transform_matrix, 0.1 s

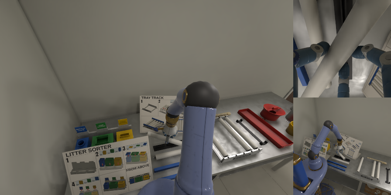R 457 -119 108, 0 0 -100, 83 -55 0, 33, tips 0 -29 146, 17 14 144, -17 14 145. Base. Camera 24 131 827, 77 -18 -61, -23 -97 0
matrix: 0.551 0.834 0.004 0.457 0.834 -0.551 0.000 -0.119 0.002 0.004 -1.000 0.108; gripper: 0.033; thumb: 0.000 -0.029 0.146; index: 0.017 0.014 0.144; middle: -0.017 0.014 0.145
base: 0.000 0.000 0.000

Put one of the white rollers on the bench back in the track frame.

matrix: 0.677 0.736 0.000 0.435 0.736 -0.677 0.000 -0.131 0.000 0.000 -1.000 0.117; gripper: 0.018; thumb: 0.000 -0.019 0.143; index: 0.013 0.008 0.142; middle: -0.013 0.007 0.142
